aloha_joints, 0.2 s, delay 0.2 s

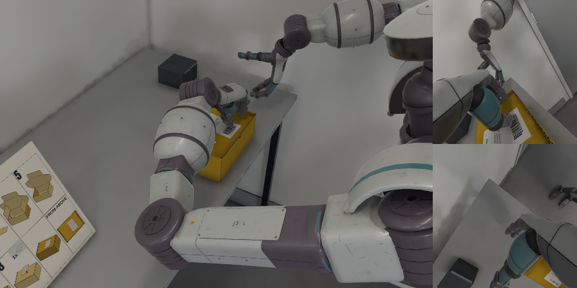R joints 54 89 -45 112 74 -51 -154, 653 -563 949, 89 5 -45, -45 0 -89, 119, tips 21 -14 152, 30 128 154, 6 130 155. L joints 85 8 -74 87 -93 49 142, 605 -344 923, 1 -33 -95, 19 93 -32, 33, tips 22 -32 153, 30 -86 155, 6 -86 155. Torso joints 471. Base. Camera 156 753 1810, 32 -69 -65, -89 -45 4
[1.479, 0.136, -1.296, 1.516, -1.620, 0.848, 2.480, 0.28, 0.022, -0.032, 0.153, 0.030, -0.086, 0.155, 0.006, -0.086, 0.155, 0.941, 1.560, -0.788, 1.958, 1.285, -0.898, -2.691, 1.00, 0.021, -0.014, 0.152, 0.030, 0.128, 0.154, 0.006, 0.130, 0.155, 0.471, 0.000, 0.000, 0.000]

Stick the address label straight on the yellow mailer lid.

[1.461, 0.200, -1.284, 1.564, -1.600, 0.858, 2.455, 0.30, 0.021, -0.029, 0.153, 0.030, -0.085, 0.155, 0.006, -0.086, 0.155, 0.942, 1.557, -0.787, 1.956, 1.284, -0.901, -2.691, 1.00, 0.021, -0.014, 0.153, 0.030, 0.130, 0.154, 0.006, 0.130, 0.155, 0.471, 0.000, 0.000, 0.000]
